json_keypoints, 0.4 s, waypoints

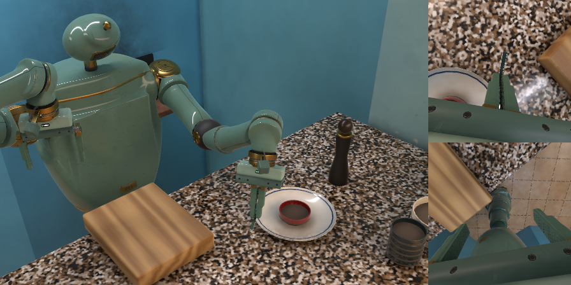R 305 -249 234, 0 0 -100, -42 -91 0, 110. L 625 103 83, 22 -34 -91, -83 -55 0, 4. Camera 1272 -523 851, -67 52 -53, 63 78 -3
{"right": {"points": [304.9, -248.7, 354.1, 332.3, -190.0, 234.0, 277.5, -307.9, 234.2]}, "left": {"points": [598.0, 143.4, 192.7, 614.9, 96.0, 83.1, 634.9, 109.2, 83.1]}}

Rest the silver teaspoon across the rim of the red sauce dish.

{"right": {"points": [304.7, -248.8, 354.2, 332.2, -190.1, 234.2, 277.4, -307.9, 234.3]}, "left": {"points": [604.4, 235.8, 180.4, 631.3, 193.4, 70.9, 645.8, 207.7, 70.9]}}
